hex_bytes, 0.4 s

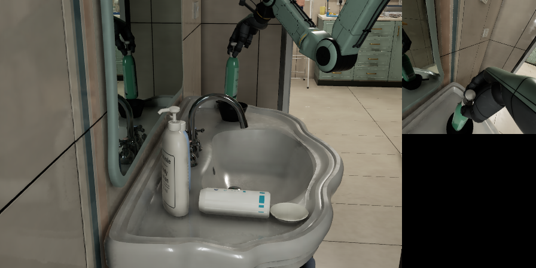R 125 284 1752, -40 92 -6, -15 0 99, 21, tips 20 35 149, 30 76 150, 8 76 149, -14 52 67. Camera 548, 0 33 94, 100 0 0

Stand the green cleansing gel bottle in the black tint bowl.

75A81194E7E87D37F8F13800800800800800800800800800800800800
